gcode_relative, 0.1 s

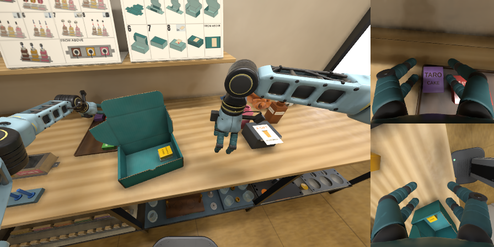R 407 -127 159, -1 -1 -100, -99 14 0, 57, tips 19 -36 131, 19 36 131, -19 36 131, -19 -36 131. L 718 522 44, 66 17 -73, 25 -97 0, 58, tips 19 37 131, 19 -38 131, -19 -37 131, -19 37 131. Base. Head 0 43. Camera 137 1 496, 73 0 -68, 0 -100 0

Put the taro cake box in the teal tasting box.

T1 G91 G1 X0.0 Y0.0 Z0.0 A0.0 B0.0 C0.0 S56.5
T2 G91 G1 X0.3 Y-1.1 Z-1.1 A0.0 B0.0 C0.0 S58.7
